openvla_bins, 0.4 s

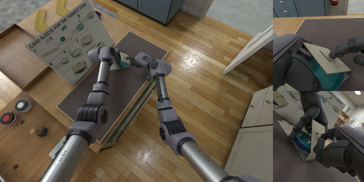R -10 -174 801, -37 4 93, -68 -69 -24, 0, tips 33 78 94, 27 111 121, 5 40 64, -11 38 59, -27 36 54. L -94 -197 817, 42 40 81, -8 91 -40, 60, tips 15 6 125, 25 -94 127, 5 -45 63, -12 -43 55, -28 -40 51. Base. Camera 727, 0 -36 -93

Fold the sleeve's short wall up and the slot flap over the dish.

125 129 131 128 128 128 0 128 128 128 128 127 128 128 128 128 128 128 128 128 128 128 128 128 128 128 128 128 120 127 133 127 128 124 128 128 128 128 128 128 128 128 128 128 128 128 128
